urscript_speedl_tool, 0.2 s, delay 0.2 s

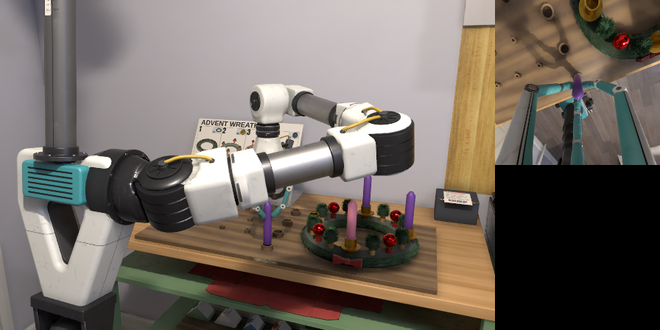R 49 408 1058, 0 100 0, 24 0 -97, 16, tips 0 -14 198, 13 7 199, -13 7 199. Base. Camera 1371, 0 25 97, 100 1 0

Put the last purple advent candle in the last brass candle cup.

speedl(in_tool([0.218, -0.084, -0.099, 0.00, 0.00, 0.00]), a=5)
rq_move(253)
set_thumb([0.000, 0.000, 0.000])
set_index([0.000, 0.000, 0.000])
set_middle([0.000, 0.000, 0.000])
set_base([0.000, 0.000, 0.00])
